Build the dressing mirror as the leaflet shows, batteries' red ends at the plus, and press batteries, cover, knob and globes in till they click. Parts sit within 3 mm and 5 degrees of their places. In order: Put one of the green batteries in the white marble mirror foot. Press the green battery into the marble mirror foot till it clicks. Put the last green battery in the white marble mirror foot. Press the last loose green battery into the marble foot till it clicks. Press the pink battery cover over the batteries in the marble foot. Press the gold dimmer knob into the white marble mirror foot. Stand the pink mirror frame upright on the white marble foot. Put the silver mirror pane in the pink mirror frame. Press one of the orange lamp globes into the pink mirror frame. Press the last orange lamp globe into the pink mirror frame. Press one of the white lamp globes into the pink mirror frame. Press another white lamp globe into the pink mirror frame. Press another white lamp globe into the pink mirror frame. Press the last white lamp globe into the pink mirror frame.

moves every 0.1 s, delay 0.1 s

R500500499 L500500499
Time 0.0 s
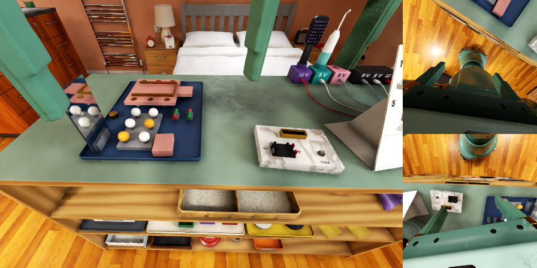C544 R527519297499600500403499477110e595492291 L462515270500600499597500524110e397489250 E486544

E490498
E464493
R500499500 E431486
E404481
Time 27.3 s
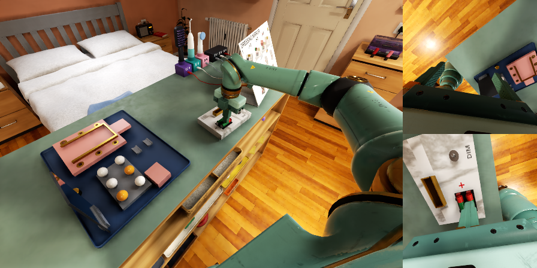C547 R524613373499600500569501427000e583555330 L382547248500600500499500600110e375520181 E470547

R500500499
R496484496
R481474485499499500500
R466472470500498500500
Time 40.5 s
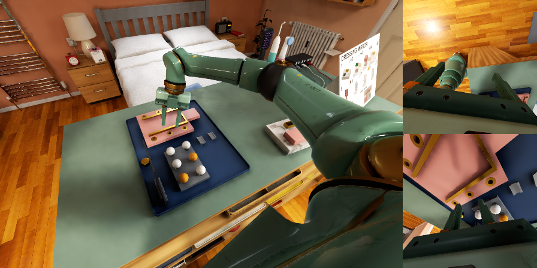C547 R472606358481595474598520500038e545552341 L381547235500600500489500599110e381520167 E464547

R469508455478533495500
R475513454481526496500
R480515458487518497500
R488515470493509498500
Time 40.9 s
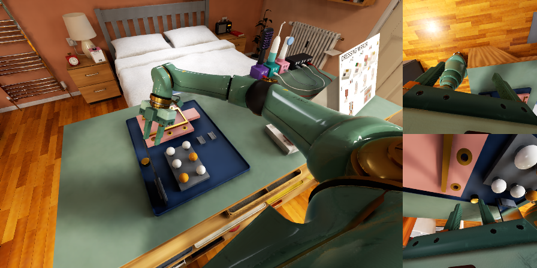C547 R455609339469584456585503447038e540562338 L381547235500600500489500599110e381520167 E464547

R495512484
R499508494
R500504497500500501500
hold
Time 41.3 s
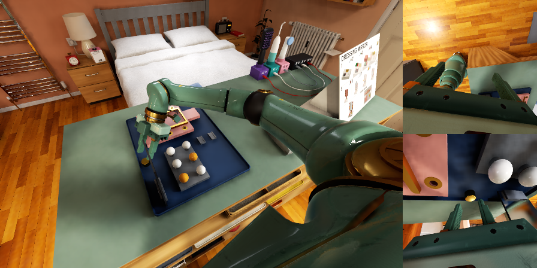C547 R452614331467582454580498440038e540567336 L381547235500600500489500599110e381520167 E464547

hold
hold
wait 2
R500504498
R500509496
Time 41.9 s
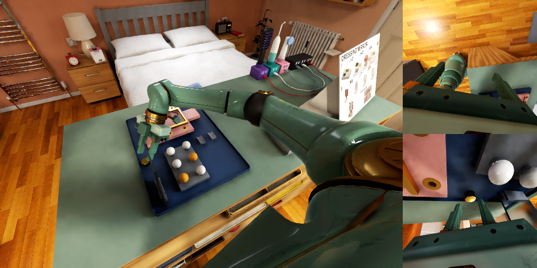C547 R452614330466582454580499440038e540568336 L381547235500600500489500599110e381520167 E464547

R499511494
R499509494
R499508496
R499507498
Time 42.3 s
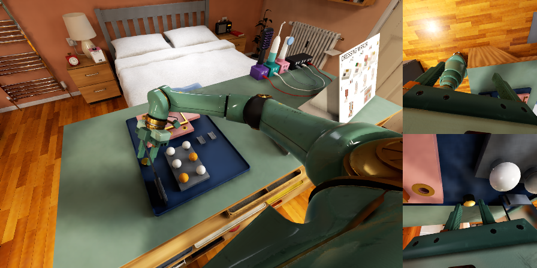C547 R451619328466582454580499440038e540570335 L381547235500600500489500599110e381520167 E464547

hold
R500501500
hold
R501500500500500500462
hold
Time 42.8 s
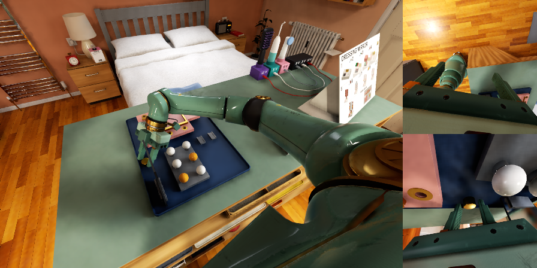C547 R451620328466582454580499440038e539571335 L381547235500600500489500599110e381520167 E464547

hold
hold
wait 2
R500491500
R502480501
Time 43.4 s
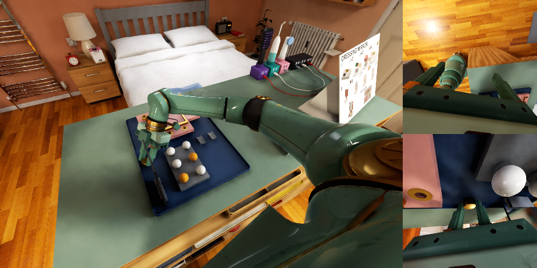C547 R451620328466582453580499440027e539571335 L381547235500600500489500599110e381520167 E464547

R512465503500499500500
R526457505500498500500
R543458510500496500500
R556468512500493499500
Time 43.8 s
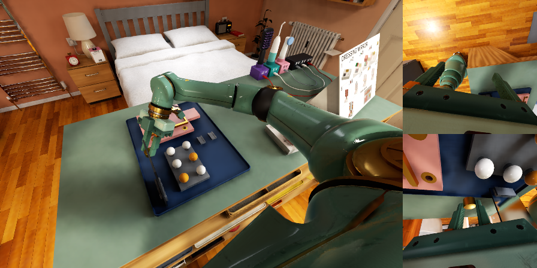C547 R458606330467582454581499441027e545565337 L381547235500600500489500599110e381520167 E464547

R565478514500490499500
R568486514501488499500
R569492514501487499500
R569495514501487498500
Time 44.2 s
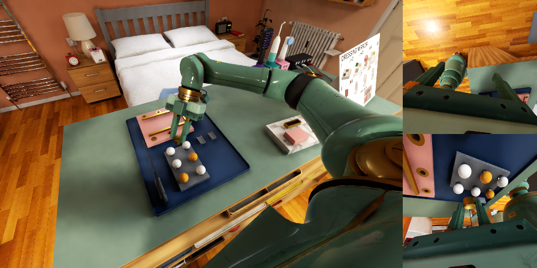C547 R481598335473583451587500451027e564557339 L381547235500600500489500599110e381520167 E464547

R570497515501487498500
R572498516500486499500
R573501516500486499500
R574503515500486499500
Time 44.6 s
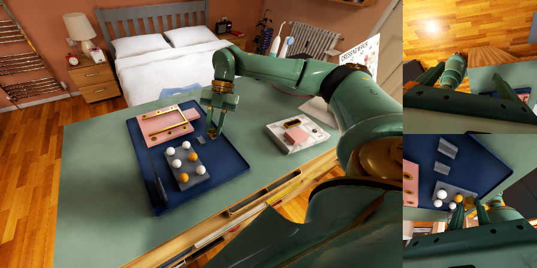C547 R513597342484584448595499469027e582550335 L381547235500600500489500599110e381520167 E464547

R574503514500486499500
R573501514500487499500
R570501514499487499500
R568501513499486499500
